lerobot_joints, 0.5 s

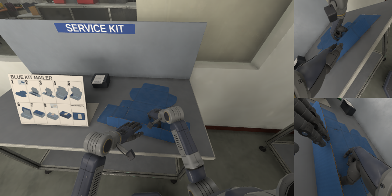R joints -4 18 -12 94 12 -75 -12, 506 -63 863, 1 0 -100, 88 48 1, 41, tips 14 9 119, 15 88 121, 6 44 74, -10 41 66, -22 39 60. L joints 14 -3 -31 124 7 -85 -13, 373 72 900, 0 0 -100, -86 52 0, 30, tips 55 -104 74, 26 -143 97, 5 -155 100, -18 -144 98, -40 -124 85. Torso joints 611. Base. Camera 110 -3 1475, 71 -3 -70, -5 -100 0
{"right_j1.pos": -3.7, "right_j2.pos": 17.7, "right_j3.pos": -11.9, "right_j4.pos": 94.3, "right_j5.pos": 11.5, "right_j6.pos": -74.8, "right_j7.pos": -12.1, "right_grip.pos": 43, "right_thumb_x.pos": 13.8, "right_thumb_y.pos": 9.5, "right_thumb_z.pos": 118.9, "right_index_x.pos": 14.7, "right_index_y.pos": 87.5, "right_index_z.pos": 120.9, "right_middle_x.pos": 6.1, "right_middle_y.pos": 43.6, "right_middle_z.pos": 74.3, "right_ring_x.pos": -9.8, "right_ring_y.pos": 40.6, "right_ring_z.pos": 66.3, "right_little_x.pos": -21.6, "right_little_y.pos": 39.5, "right_little_z.pos": 60.0, "left_j1.pos": 13.9, "left_j2.pos": -2.5, "left_j3.pos": -31.3, "left_j4.pos": 123.7, "left_j5.pos": 7.1, "left_j6.pos": -85.3, "left_j7.pos": -12.5, "left_grip.pos": 32, "left_thumb_x.pos": 55.1, "left_thumb_y.pos": -103.7, "left_thumb_z.pos": 74.4, "left_index_x.pos": 26.4, "left_index_y.pos": -143.1, "left_index_z.pos": 96.8, "left_middle_x.pos": 4.8, "left_middle_y.pos": -154.8, "left_middle_z.pos": 100.1, "left_ring_x.pos": -18.1, "left_ring_y.pos": -144.0, "left_ring_z.pos": 97.8, "left_little_x.pos": -39.8, "left_little_y.pos": -123.7, "left_little_z.pos": 84.5, "t1.pos": 610.8, "forward.pos": 0.0, "left.pos": 0.0, "turn_left.pos": 0.0}

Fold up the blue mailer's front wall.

{"right_j1.pos": -3.5, "right_j2.pos": 17.0, "right_j3.pos": -11.9, "right_j4.pos": 93.0, "right_j5.pos": 11.9, "right_j6.pos": -73.6, "right_j7.pos": -12.9, "right_grip.pos": 40, "right_thumb_x.pos": 11.9, "right_thumb_y.pos": 11.4, "right_thumb_z.pos": 118.9, "right_index_x.pos": 15.7, "right_index_y.pos": 83.8, "right_index_z.pos": 121.4, "right_middle_x.pos": 6.1, "right_middle_y.pos": 43.3, "right_middle_z.pos": 75.0, "right_ring_x.pos": -9.8, "right_ring_y.pos": 40.6, "right_ring_z.pos": 66.4, "right_little_x.pos": -21.5, "right_little_y.pos": 39.5, "right_little_z.pos": 60.1, "left_j1.pos": 14.6, "left_j2.pos": -8.8, "left_j3.pos": -29.4, "left_j4.pos": 129.3, "left_j5.pos": 6.4, "left_j6.pos": -86.6, "left_j7.pos": -16.5, "left_grip.pos": 31, "left_thumb_x.pos": 55.3, "left_thumb_y.pos": -103.8, "left_thumb_z.pos": 74.0, "left_index_x.pos": 26.3, "left_index_y.pos": -143.1, "left_index_z.pos": 96.7, "left_middle_x.pos": 3.9, "left_middle_y.pos": -152.1, "left_middle_z.pos": 103.2, "left_ring_x.pos": -16.6, "left_ring_y.pos": -144.0, "left_ring_z.pos": 98.8, "left_little_x.pos": -40.0, "left_little_y.pos": -124.8, "left_little_z.pos": 83.7, "t1.pos": 610.0, "forward.pos": -0.2, "left.pos": 0.2, "turn_left.pos": 0.0}
